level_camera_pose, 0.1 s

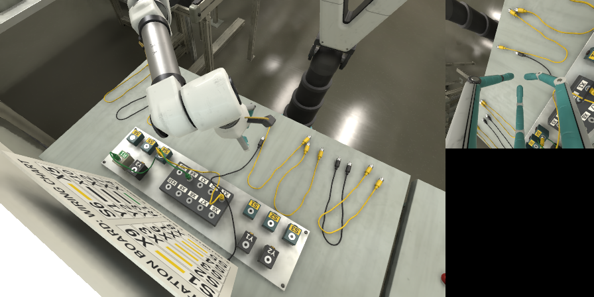R 44 532 324, 21 91 35, -60 40 -69, 26, tips 0 -22 200, 16 9 199, -15 9 200. Base. Camera 688, -2 89 46, 100 2 0
R511633331521591535440540431026t500500500i500500500m500500500 B500500500

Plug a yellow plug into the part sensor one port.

R523638339526583549451555432026
